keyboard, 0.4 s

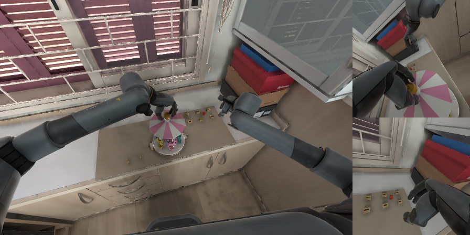R 233 545 486, -28 95 14, 44 0 90, 34, tips 16 22 124, 26 72 125, 6 72 124, -13 40 66. L -43 486 406, -1 100 1, -84 -1 -54, 35, tips 16 -22 123, 26 -73 125, 6 -73 124, -13 -41 62. Base. Camera 730, 0 78 63, 100 0 0

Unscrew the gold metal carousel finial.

L> a1 w1 e46 index 0 1 0 ring 0 0 2
